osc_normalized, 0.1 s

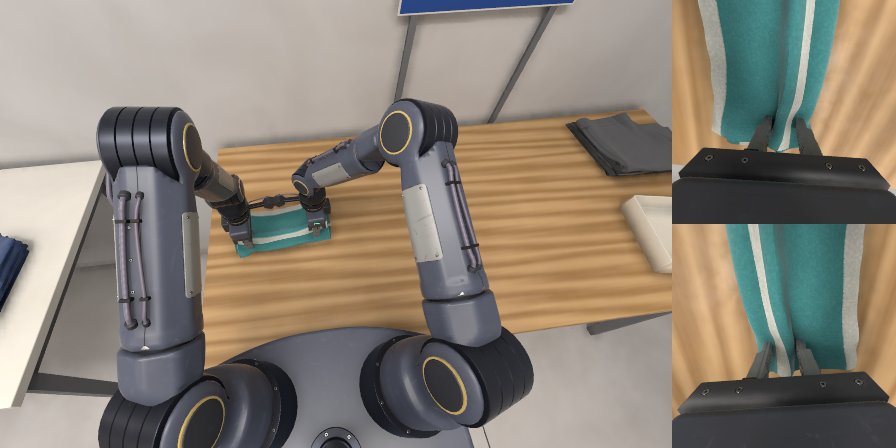R 507 -13 22, 0 1 -100, 100 7 0, 34. L 492 181 23, 0 0 -100, -100 -7 0, 35. Base. Head -8 58. Camera 41 -9 779, 52 -7 -85, -14 -99 0

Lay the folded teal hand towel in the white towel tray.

[0.007, 0.000, -0.004, 0.006, 0.001, 0.001, 0.47, 0.004, 0.001, 0.001, 0.012, 0.000, -0.013, 0.48, 0.000, 0.000, 0.000, 0.000, 0.000]
